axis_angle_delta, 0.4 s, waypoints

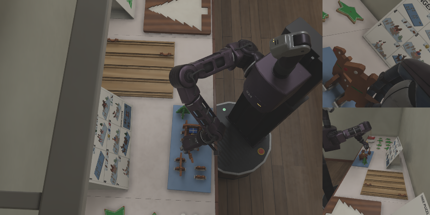R 454 -13 123, 3 0 -100, 90 -43 3, 4, tips 13 31 104, 20 47 105, 5 48 105, -8 34 50, -17 34 45. Base. Camera 757 178 1485, -22 -29 -93, -80 60 0

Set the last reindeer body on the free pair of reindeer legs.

position: 0.3 9.2 -1.3; rotation: 0.04 -0.02 -1.00 14.4; gripper: 0.0; thumb: 0.1 0.6 -0.1; index: -0.1 -0.3 -0.1; middle: -0.1 -0.2 -0.1; ring: 0.0 0.1 -0.2; little: 0.0 0.1 -0.1
base: 0.0 0.0 0.0
